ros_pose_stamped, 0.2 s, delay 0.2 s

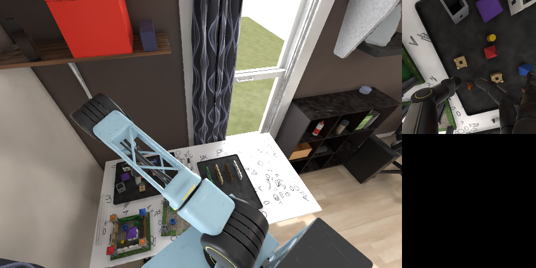R 716 66 111, -1 -1 -100, 71 -71 1, 31, tips 0 -30 175, 30 122 159, 0 25 177, -30 123 158. Base. Camera 4 153 1163, 55 -43 -72, -62 -79 0
pose: {position: {x: 0.7161, y: 0.0657, z: 0.1114}, orientation: {x: 0.924, y: 0.383, z: -0.005, w: 0.005}}
gripper: {position: 0.0312}
thumb: {thumb_x: 0.0000, thumb_y: -0.0297, thumb_z: 0.1751}
index: {index_x: 0.0303, index_y: 0.1224, index_z: 0.1589}
middle: {middle_x: 0.0000, middle_y: 0.0248, middle_z: 0.1770}
ring: {ring_x: -0.0303, ring_y: 0.1233, ring_z: 0.1582}
base: {forward: 0.0000, left: 0.0000, turn_left: 0.000}

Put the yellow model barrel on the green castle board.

pose: {position: {x: 0.7992, y: 0.0865, z: 0.1042}, orientation: {x: 0.916, y: 0.402, z: -0.002, w: 0.001}}
gripper: {position: 0.0341}
thumb: {thumb_x: 0.0000, thumb_y: -0.0297, thumb_z: 0.1761}
index: {index_x: 0.0303, index_y: 0.1244, index_z: 0.1569}
middle: {middle_x: 0.0000, middle_y: 0.0278, middle_z: 0.1779}
ring: {ring_x: -0.0303, ring_y: 0.1243, ring_z: 0.1572}
base: {forward: 0.0002, left: 0.0000, turn_left: 0.000}
